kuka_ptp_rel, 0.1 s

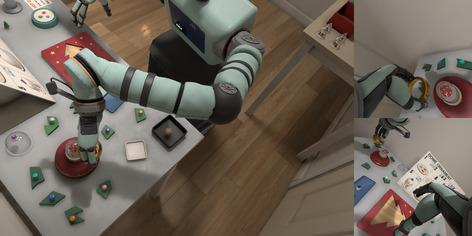R joints 132 72 -66 132 -129 117 -129, 459 -112 198, 0 0 -100, 100 0 0, 81, tips 13 -10 103, 18 89 104, 3 90 105. L joints 124 54 -86 81 121 -130 156, 671 200 124, 0 0 -100, -51 -86 0, 51, tips 13 -7 105, 18 -70 106, 3 -69 105. Torso joints 78. Base. Camera 754 443 725, -45 -26 -85, -74 64 20

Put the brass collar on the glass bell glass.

L: PTP_REL {A1 0.69, A2 -2.05, A3 -1.00, A4 -2.73, A5 1.47, A6 -0.71, A7 1.58}
L: GRIP(35.6)
